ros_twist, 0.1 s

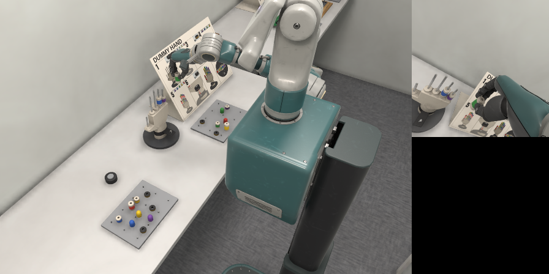R 543 -357 1031, 19 -6 -98, 96 -18 20, 12, tips 15 43 123, 22 70 128, 3 70 129, -16 134 108, -35 118 92. Base. Camera -84 523 1809, 35 -60 -71, -86 -50 0

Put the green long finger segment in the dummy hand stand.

twist: {linear: {x: 0.056, y: 0.129, z: 0.107}, angular: {x: 0.01, y: -0.03, z: 0.40}}
gripper: {position: 0.000}
thumb: {thumb_x: 0.000, thumb_y: 0.000, thumb_z: 0.000}
index: {index_x: 0.000, index_y: 0.000, index_z: 0.000}
middle: {middle_x: 0.000, middle_y: 0.000, middle_z: 0.000}
ring: {ring_x: 0.000, ring_y: 0.000, ring_z: 0.000}
little: {little_x: 0.000, little_y: 0.000, little_z: 0.000}
cmd_vel: {linear: {x: 0.000, y: 0.000}, angular: {z: 0.00}}
